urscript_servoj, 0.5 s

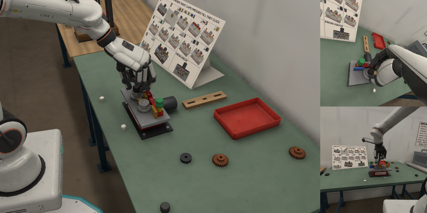R joints -39 -10 127 -58 59 67, 471 205 127, 0 0 -100, 94 -33 0, 27, tips 19 41 177, 34 89 178, 9 90 178, -14 57 93, -30 56 84. Torso joints 392. Base. Camera 359 -676 755, 17 75 -64, 98 -22 0
servoj([-0.6860, -0.1828, 2.2175, -1.0038, 1.0243, 1.1678])
rq_move(204)
set_thumb([0.019, 0.041, 0.177])
set_index([0.034, 0.089, 0.178])
set_middle([0.009, 0.090, 0.178])
set_ring([-0.014, 0.057, 0.093])
set_little([-0.030, 0.056, 0.084])
set_torso([0.392])
set_base([0.000, 0.000, 0.0000])

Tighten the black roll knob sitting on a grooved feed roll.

servoj([-0.6874, -0.1826, 2.2232, -1.0079, 1.0222, 1.1728])
rq_move(208)
set_thumb([0.021, 0.043, 0.176])
set_ring([-0.014, 0.057, 0.094])
set_little([-0.030, 0.055, 0.085])
set_base([0.000, 0.000, 0.0002])
